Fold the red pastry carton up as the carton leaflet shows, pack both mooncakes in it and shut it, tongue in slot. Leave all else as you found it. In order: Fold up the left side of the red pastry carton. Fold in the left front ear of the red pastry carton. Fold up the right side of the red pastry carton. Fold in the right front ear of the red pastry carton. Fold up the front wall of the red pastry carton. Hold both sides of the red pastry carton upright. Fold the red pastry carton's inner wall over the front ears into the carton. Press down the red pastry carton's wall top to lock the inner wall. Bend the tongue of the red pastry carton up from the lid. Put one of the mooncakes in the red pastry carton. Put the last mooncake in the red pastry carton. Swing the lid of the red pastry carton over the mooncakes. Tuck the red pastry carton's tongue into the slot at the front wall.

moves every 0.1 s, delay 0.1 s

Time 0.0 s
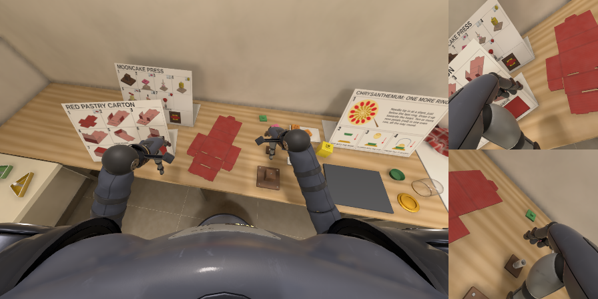C560 R548643338500600500500500600096t515488623i521606624m504606625r487607622l472604602e580628248 L441630315500600500500500400096t515512623i521394624m504394625r487393622l472396602e412625231

hold
R500487502503500500500 L503492510501500500500
R500467505507499500500 L508481526503501500500
R501455508509498500500 L511473535504502500500
R501452509509498501500 L512471536505502500500
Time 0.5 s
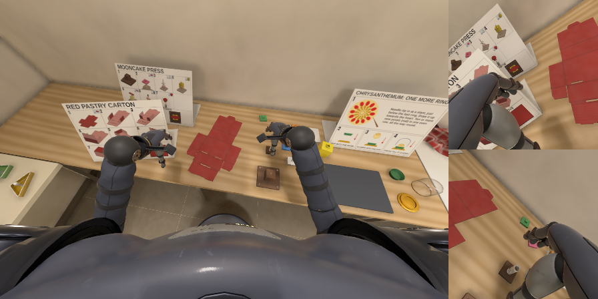C560 R548631340500600509498491600096t515488623i521606624m504606625r487607622l472604602e581627251 L444623325500600504499504400096t515512623i521394624m504394625r487393622l472396602e414626245

R500452509509498501500 L511467533506502500500
R500451508510497500500 L509463529508502499500
R500451507510497500500 L507460525510502499500
R500452507510498501500 L505458521511502499500
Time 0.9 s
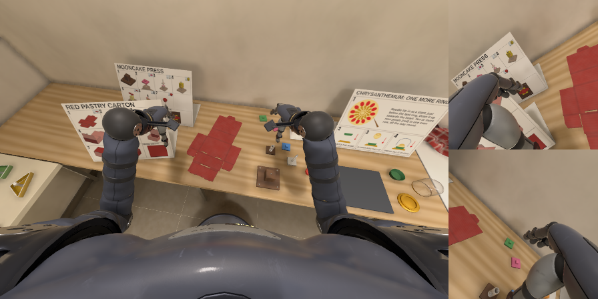C560 R548612344499598521495479598096t515488623i521606624m504606625r487607622l472604602e581625259 L448609337501599513497513401096t515512623i521394624m504394625r487393622l472396602e416624260

R500452508510498501500 L503456518512502499500
R500452508510498501500 L501455516513503499500
R500452508510498500500 L500454514514503499500
R500451507510498500500 L499454512514502499500
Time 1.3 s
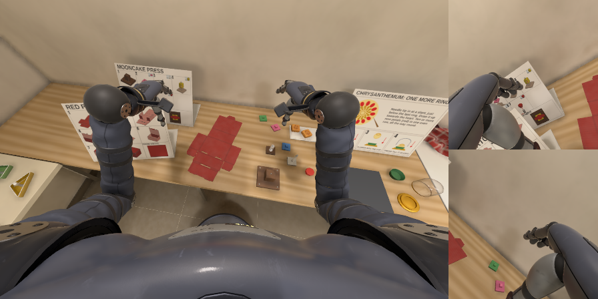C560 R548591348496593536492464593096t515488623i521606624m504606625r487607622l472604602e582621271 L449590345503595531493531405096t515512623i521394624m504394625r487393622l472396602e417619274

R501457507508498501500 L499460510512502499500
R501467506506499501500 L499471508510502499500
R500480504504499500500 L500483505506501499500
hold
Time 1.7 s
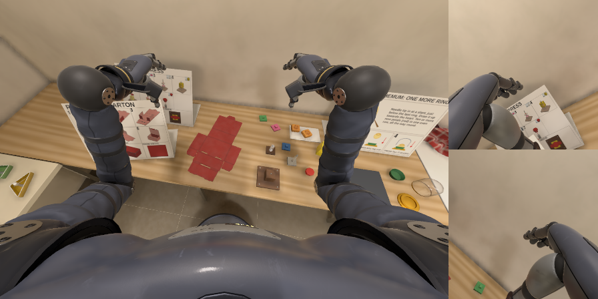C560 R548574351495589546490454588096t515488623i521606624m504606625r487607622l472604602e581613285 L449574350505588546491547412096t515512623i521394624m504394625r487393622l472396602e417614283

hold
hold
L500500500
hold
R500505500e500505499 L500504500e501505500
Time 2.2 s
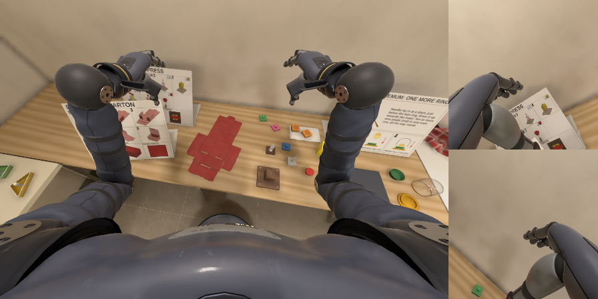C560 R548573351495588546490453588096t515488623i521606624m504606625r487607622l472604602e581613285 L449574350505588547491547412096t515512623i521394624m504394625r487393622l472396602e417614283

R500512500e500512499 L500512500e501512500
R500519500e500519499 L500519500e500519499
R500524500e501523496 L500524500e499523496
R500524500e501523496 L500524500e499523496
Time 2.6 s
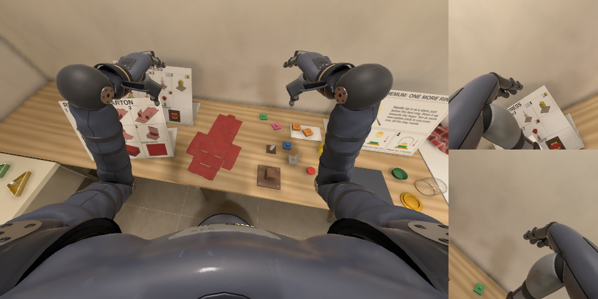C560 R548574351495588546490453588096t515488623i521606624m504606625r487607622l472604602e582615284 L449574350505588546491547412096t515512623i521394624m504394625r487393622l472396602e417616282

R500522500e500522497 L500522500e500522497
R500519500e500520500 L500519499e500520500
R500519500e500520500 L500519499e500520500
R500518500e500519501 L500519500e500519501
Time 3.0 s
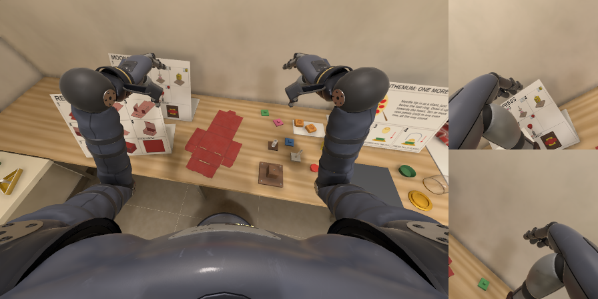C560 R548575351495588546490453588096t515488623i521606624m504606625r487607622l472604602e582614283 L449575350505588547491547412096t515512623i521394624m504394625r487393622l472396602e417615282

R500519500e500520500 L500520500e500520500
R500519499e500520501 L500519500e500519501
R500518499e500519502 L500517500e500518503
R500512500e500515507 L500512500e500515507
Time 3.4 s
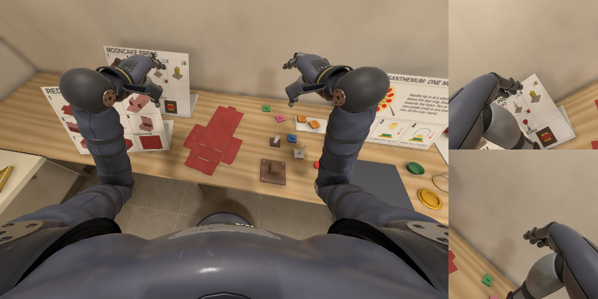C560 R549575351495588546490453588096t515488623i521606624m504606625r487607622l472604602e582614283 L449575350505588547491547412096t515512623i521394624m504394625r487393622l472396602e417615282

Re500508506 L500506500e500508505
R500501500 Le500502502
hold
L500500499
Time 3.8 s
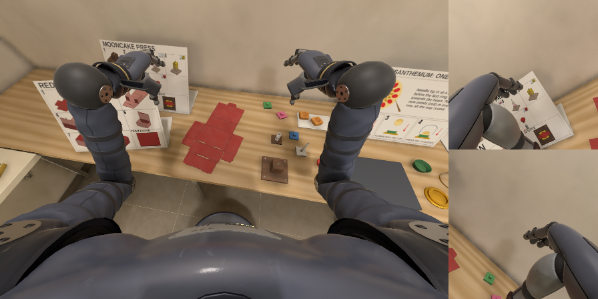C560 R548573351495588546490453588096t515488623i521606624m504606625r487607622l472604602e581613285 L449573350505588547491547412096t515512623i521394624m504394625r487393622l472396602e417614283

hold
B500500499
B500500492
B500500477
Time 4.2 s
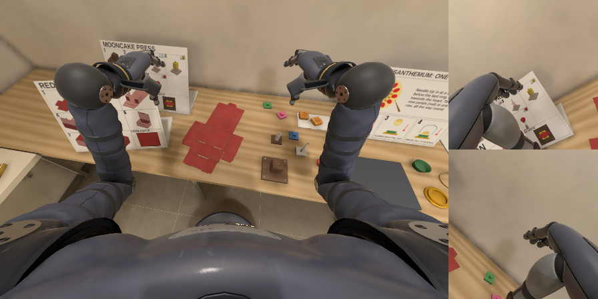C560 R549573351495588546490453588096t515488623i521606624m504606625r487607622l472604602e582613284 L449573350505588546491547412096t515512623i521394624m504394625r487393622l472396602e418614284

B500500460
R503500500 L503500500 B500500447
B500500438
R502500499 B500500432
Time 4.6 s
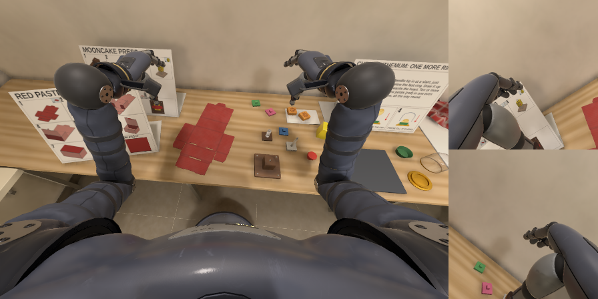C560 R549573351495588546490453588096t515488623i521606624m504606625r487607622l472604602e582613285 L449574350505588546491547412096t515512623i521394624m504394625r487393622l472396602e418614284

B500500429
B500500432
B500500439
R499500500 B500500449
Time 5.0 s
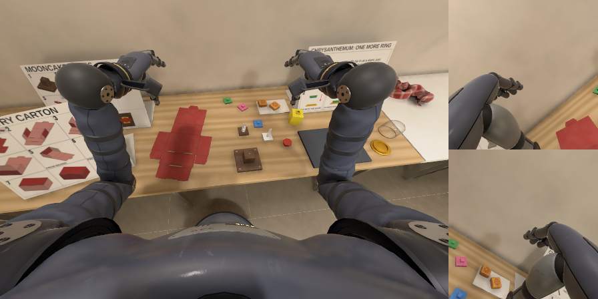C560 R549573351495588546490453588096t515488623i521606624m504606625r487607622l472604602e582613285 L449574350505588546491547412096t515512623i521394624m504394625r487393622l472396602e417614284

B500500462
R498500500 B500500478
L498500500 B497500492
R498500501 L497500499 B487500500
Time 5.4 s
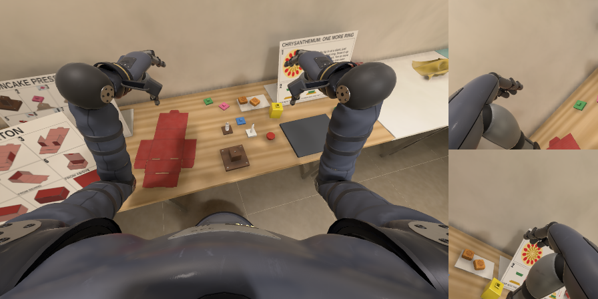C560 R549573351495588546490453588096t515488623i521606624m504606625r487607622l472604602e581613285 L449573350505588546491547412096t515512623i521394624m504394625r487393622l472396602e417614284

B471500502
B457500501
B450500500
L501497495 B451500500
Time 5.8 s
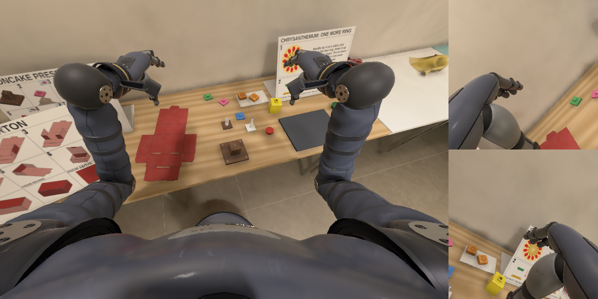C560 R549574351495589546490454588096t515488623i521606624m504606625r487607622l472604602e582613281 L448574350505589546491546412096t515512623i521394624m504394625r487393622l472396602e417614280

R500500500 B459500500
B474500500
B490500502
B499500512
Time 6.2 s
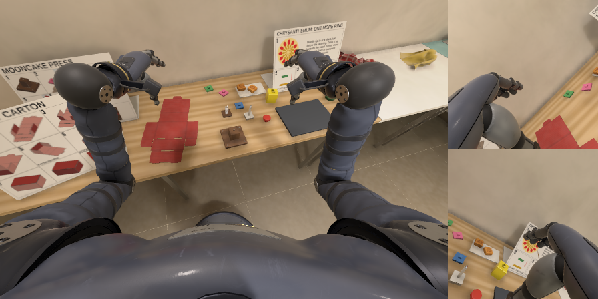C560 R549573351495588547490453588096t515488623i521606624m504606625r487607622l472604602e581613286 L448573351505588547491547412096t515512623i521394624m504394625r487393622l472396602e417614285

B501500528
R498500501 L498500500 B501500545
B500500558
B500500565
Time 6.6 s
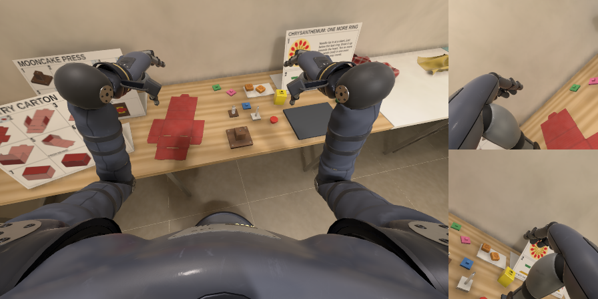C560 R548573351495589546490453588096t515488623i521606624m504606625r487607622l472604602e581613285 L448574350505589546491547412096t515512623i521394624m504394625r487393622l472396602e417614283

R499500500 L499500499 B500500567
B500500563
B500500555
B500500542
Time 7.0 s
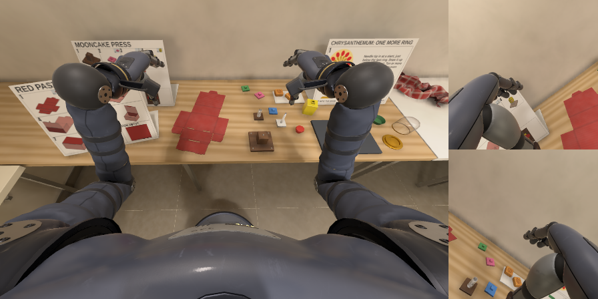C560 R548573351495589546490453588096t515488623i521606624m504606625r487607622l472604602e580613286 L448573350505588546491547412096t515512623i521394624m504394625r487393622l472396602e416614282

L501500500 B500500526
R502500499
L503500501
hold
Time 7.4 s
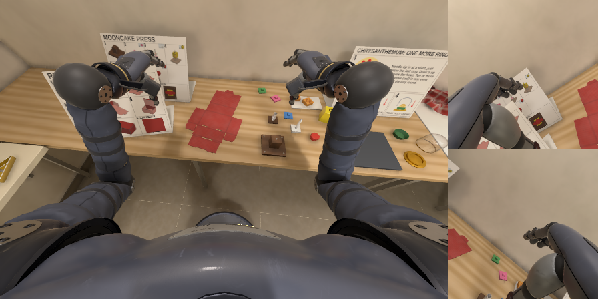C560 R548573351495588546490453588096t515488623i521606624m504606625r487607622l472604602e582613285 L448574350505588547491547412096t515512623i521394624m504394625r487393622l472396602e418614284

R501500500
hold
hold
hold
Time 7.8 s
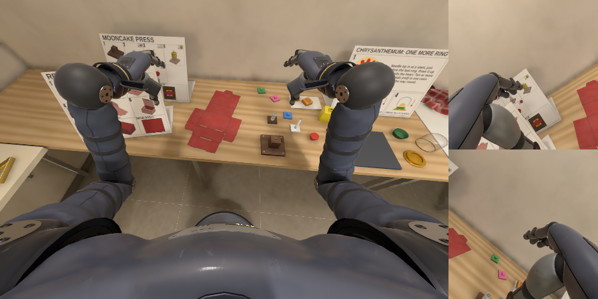C560 R549573351495588546490453588096t515488623i521606624m504606625r487607622l472604602e582613285 L448574350505588546491547412096t515512623i521394624m504394625r487393622l472396602e417614284

hold
Lm500503500
Li498500500m500520498r500513502l500503502
Li496500500m500547483r500540494l502524507
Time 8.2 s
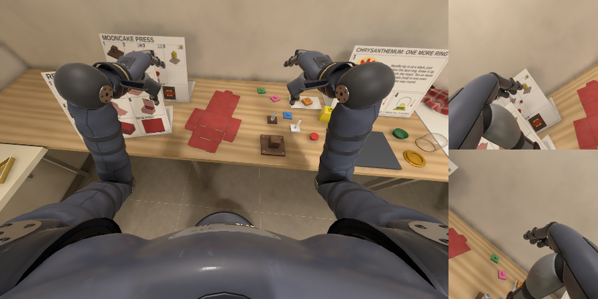C560 R549573351495588546490453588096t515488623i521606624m504606625r487607622l472604602e581613285 L448573350505588546491547412096t515512623i521394624m504396625r487393622l472396602e417614284

Li495500500m502555459r502561468l506556494
Lm502539454r503551450l507561465
Li498500500m502515468r502524453l504537454
Lr501504474l501509465
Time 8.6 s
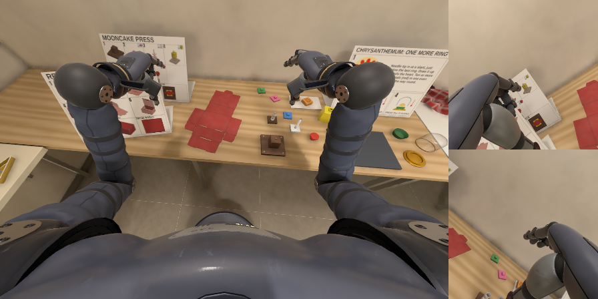C560 R549573351495588546490453588096t515488623i521606624m504606625r487607622l472604602e581613285 L448573350505588547491547412072t515512623i516396624m506455582r490459582l478460584e417614284

Lm500500496l500500488
Ll501500498
Rm500497500 Lm500500499l501500498
Ri498500500m500480498r500487501l500497502 Ll501500498
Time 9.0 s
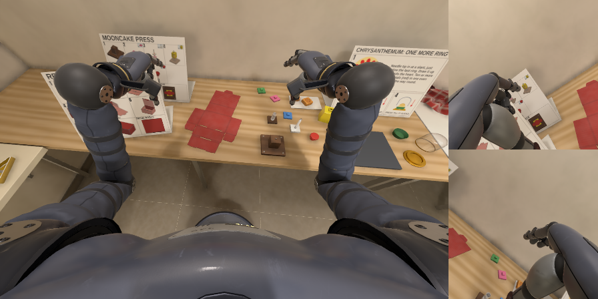C560 R549573351495588546490453588096t515488623i521606624m504606625r487607622l472604602e582613285 L448573350505588546491547412072t515512623i515394624m506456574r490460566l479462562e417614284

Ri496500500m500453483r500460494l502476507
Ri495500500m502445459r502439468l506444494 Ll500499499
Rm503461454r503450451l507439465
Ri498500500m502485468r502476453l504463454
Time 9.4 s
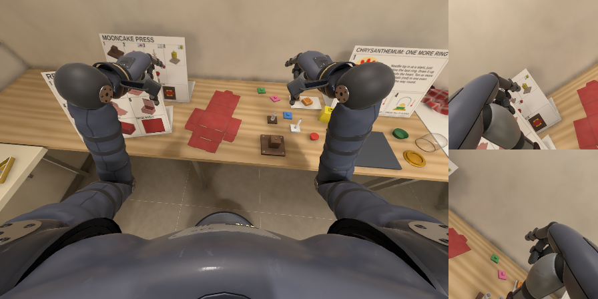C560 R549573351495588546490453588075t515488623i517605624m505551596r488552603l476560605e582613285 L448573350505588546491547412072t515512623i515394624m506456574r490460566l479461560e417614284

Rr501496474l501491465
Rm500500496r500500491l500500488
Rt500501500i500498500r500500498l501501495 L500501500t500498500i500501500
R488514501497502500500t500510501i500490501 L502514508497504501500t500490501i500509501
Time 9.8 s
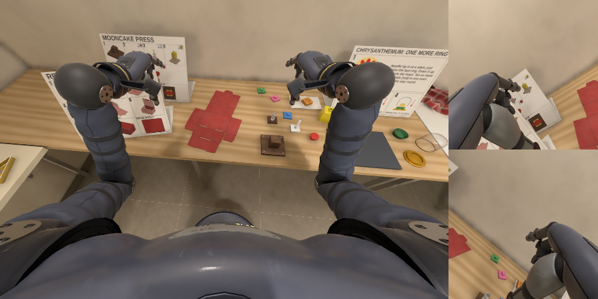C560 R549573351495588546490453588071t515488623i515605624m506544575r490540567l478538562e582613285 L448574350505588546491547412071t515512623i515395624m506456574r490460566l479461560e417614283

R472534502493505500500t500513501 L505534520493510502500t500487501i500512501
R462545503491507500500t500508501i500492501 L506546527491514503500t500492501
R460546504491508500500t500506500i500494500 L505548529491515503500t500494500i500506500
R461546504490508500500t500507501i500491501r500500499l500500499e483507496 L505548528491515503500t500493501i500508501l500500499
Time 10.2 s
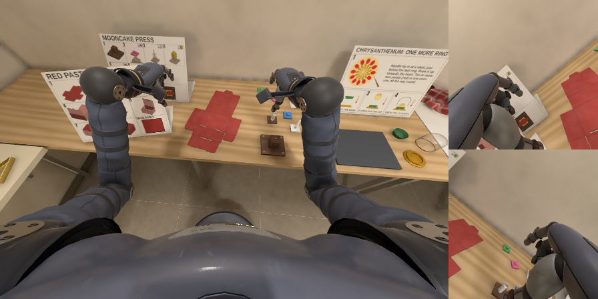C560 R537588352498593537497463593055t515499624i516594625m506544574r490540566l479539560e575617282 L451588359508593536476537410054t515500624i516407625m506456574r490460566l479461560e416616279

R462545504490507501500t500501500i500498500e495499503 L507549528491514503500t500497500i500502500
R465546507490507501500t500501500e500495508 L510549529491513504500
R467549511490506501500r500500501e498494511 L512549531490512504500
R472551517489505501500r500500501e496493513 L514549531490509504500
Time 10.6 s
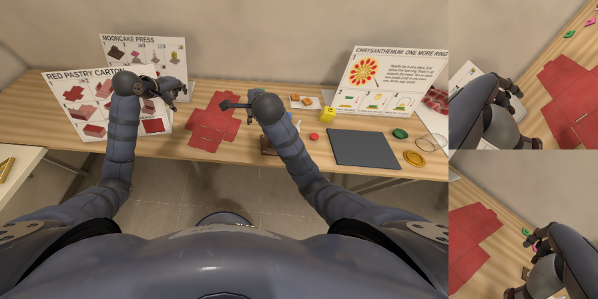C560 R519611354501598521509479597050t515503625i516591625m506544574r490540566l479539559e570617284 L454613372508598518454519413049t515497624i516410625m506456574r490460566l478461559e416614282

R478551523488504501500e497490516 L517548529490507505500l500500501
R487550529488502502500e496489516 L521546528490504506500
R496548534488501502500e492491514 L524545529491501506500
R500540532489500502500 L522539525492500505500e521485523
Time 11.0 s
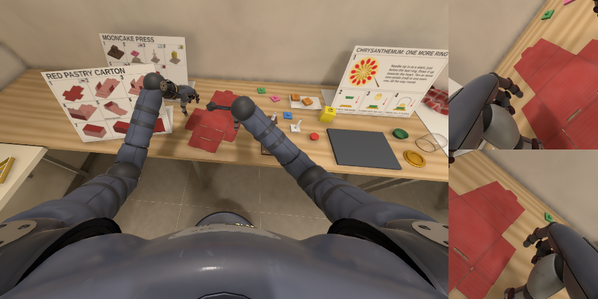C560 R513633365501600503514497599050t515503625i516591625m506544574r490540566l479539559e567613291 L462633384501600501448502415049t515497624i515409625m506456574r490460566l478461560e425610292

R500530526492499502500 L516529518494500504500e512484520
R500517515496499502500 L508516511497500503500
L503506504
hold
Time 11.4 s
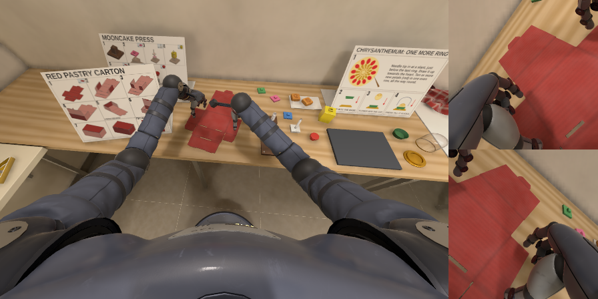C560 R512642372499600494513506599050t515503625i516591625m506544574r490540566l479539559e564611293 L467642389497600495448494415049t515497624i515409625m506456574r490460566l478461560e429605298

hold
R496510513 L496510512
R493520524500499500500 L491520521500499500500
R494520519 L493521516
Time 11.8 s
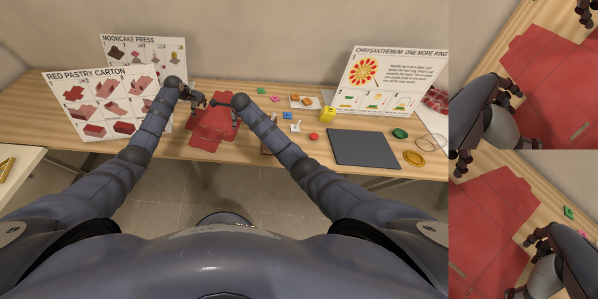C560 R511645376499600495513505599050t515503625i516591625m506544574r490540566l479539559e563611295 L465645393497600495448494415049t515497624i515409625m506456574r490460566l478461560e429604300

R497514506 L498515506501499499500
R497506497500500498500 L500506497500499497500
R496500493499499496500 L500501491499499496500
R498500491499496495500 L501501485499497496500
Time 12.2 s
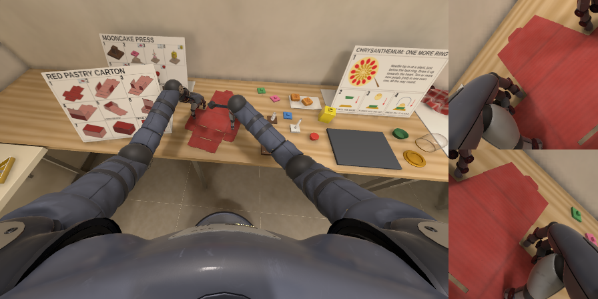C560 R509650378502600494512506599050t515503625i515592625m506544574r490540566l479539559e558610296 L464650394501600494449496414049t515497624i515409625m506456574r490460566l478461560e431604300

R503500490499493496500i499499500 L503501478499494497500e487518480
R506500488499492497500 L504500474499492497500e486519477
R507500487499492498500 L505500473499492497500i500501501
R507500487499492498500 L505500474499492497500
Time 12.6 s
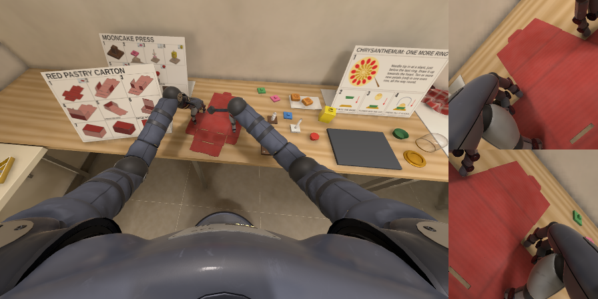C560 R511650373508599494503506600050t515503625i515592625m506544574r490540566l479539559e562611294 L466650385506600494457497410050t515497624i515409625m506456574r490460566l478461560e427610293

R507500488499492497500 L505501475499492498500
R506500488499492497500 L504501475499492498500
R506500488499492497500 L503501475499492497500i500502500
R505500490499493498500i501499500 L503501479499493498500
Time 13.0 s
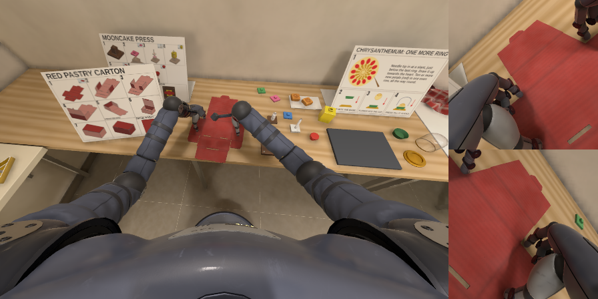C560 R514649368513599494491507599050t515503625i514591625m506544574r490540566l479539559e568612292 L468650374510599495468498405050t515497624i515408626m506456574r490460566l478461560e425617283

R504499493499495499500 L502501485499495499500
R502496497 L501497493
R502493501 L499494499i500502500
R501494502 L499494501
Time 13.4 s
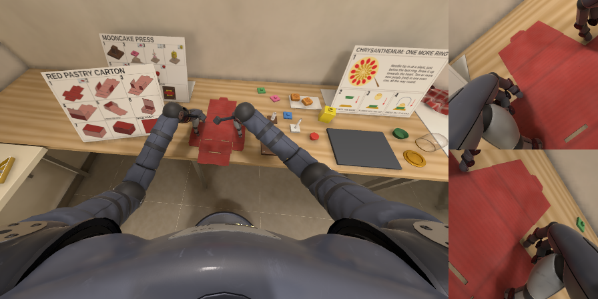C560 R516648366514599494485508599049t515503625i515590625m506544574r490540566l479539559e571612291 L469649368512599495474498403049t515497624i515410626m506456574r490460566l478461560e424620277

L500497501i500499500
R500499500 Li500499500
hold
R499499500501498501500t500501499i500497497 L499499500500502500500t500499499i500503496
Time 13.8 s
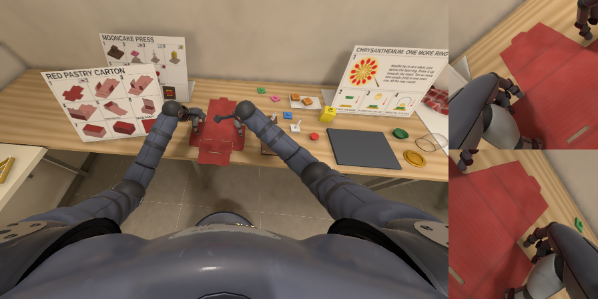C560 R516647366514599494485508599049t515503625i515590625m506544574r490540566l479539559e571612291 L469648369512599494474498403049t515497624i515410625m506456574r490460566l478461560e424620278

R493495503504491505500t501507493i501488482 L496495503504510502500t501493494i501511483
R488492505507482509500t501512485i501488483 L493491506507519504500t501488485i501511483
R485493506507477511500t500510484i500491488 L491491506508524504500t500490484i501509488
R484496505507476510500t500509488i501491497 L491493505507525503500t500493488i500503496
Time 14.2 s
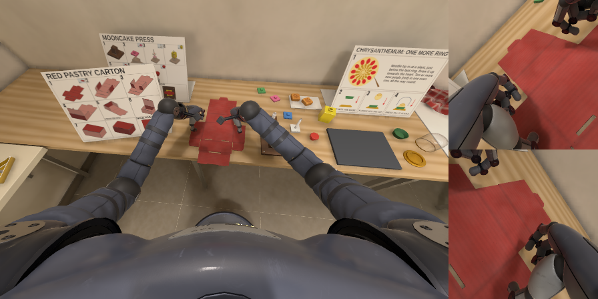C560 R512645368506600502467500594032t516514614i516577609m506544574r490540566l479539559e574612290 L467645370508600499456503410032t516486615i516422609m506456574r490460566l478461560e421618279

R484500504505475509500t500510495i501488500 L491498503505525502500i500502499
R484503503504474507500t501509499i501489500 L492500501504526501500t499500500i500503499
R484505501503474505500t501510500i500495500 L493504499503526500500t500499500i500501500
R484507500503474504500i500497500 L494506498502526499500
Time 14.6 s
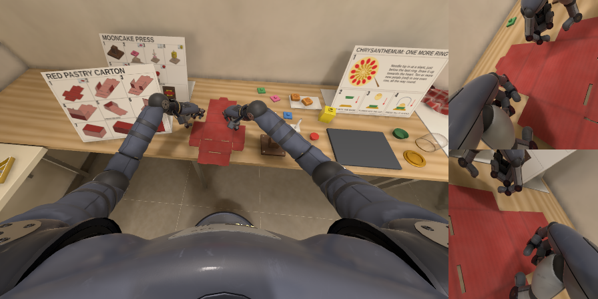C560 R505645370492599509435488575015t517524607i517565608m506544574r490540566l479539559e579610290 L463645371505600504425507434027t516483607i516426607m506456574r490460566l478461560e413613283

R484509499502473504500t500505500 L494507497500526499500i500499500
R485508499502474504500t500496499i501496499 L495508497500525499500i500499500
R487506500502479503500t501504497i502490495m500500498r500501498l500500499 L496506498500521499500
R491505500502485502500t500501499i500498499m500499500r500501500l500500501 L497504498500515500500
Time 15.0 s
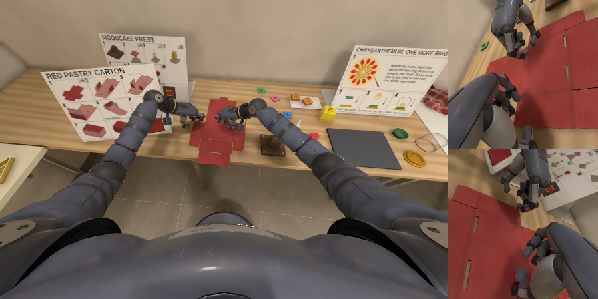C560 R498649369484598508413483545010t517528606i518562608m506544574r490540566l479539559e578606295 L461648370508600503406509466026t516481607i516425607m506456574r490460566l478461560e412608288

R495502499501491501500t501508498i501495498m500500498r500500498l500500499 L498502498500508500500
Rt500500501i499506502m500500501r500500501l501500501 L500501499500503500500
hold
Ri499505502r500500501
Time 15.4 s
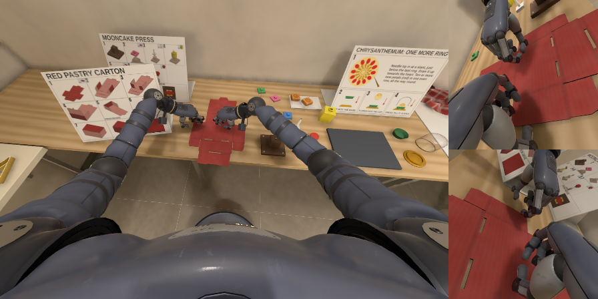C560 R496649369482598507408481535004t518533605i519560606m506544573r490540565l479539559e575605298 L460649370509600502403509476026t516481607i516425607m506456574r490460566l478461560e413606291

R500502500 L500501500
R500507501500501500500 L501508501
R500513502 L502515502
R500517501 L503515501
